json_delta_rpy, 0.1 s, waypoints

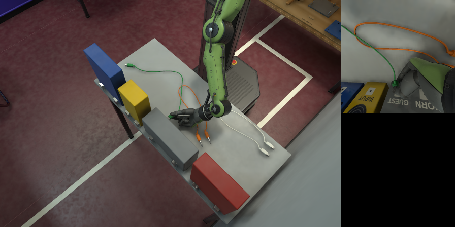R 158 -656 51, -72 -69 -8, 8 4 -100, 2, tips 17 34 124, 16 57 126, 6 45 63, -10 43 56. Camera 510 -955 1029, -34 27 -90, 68 74 -3

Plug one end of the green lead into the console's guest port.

{"arm": {"position": {"x": 0.2, "y": 0.1, "z": 0.0}, "rotation": {"roll": 0.0, "pitch": -0.1, "yaw": 0.0}, "grip": 0.00, "thumb": {"thumb_x": 1.8, "thumb_y": 13.3, "thumb_z": -4.1}, "index": {"index_x": 2.6, "index_y": -13.4, "index_z": -4.9}, "middle": {"middle_x": 0.0, "middle_y": 0.1, "middle_z": 0.0}, "ring": {"ring_x": 0.0, "ring_y": -0.8, "ring_z": 0.8}}}
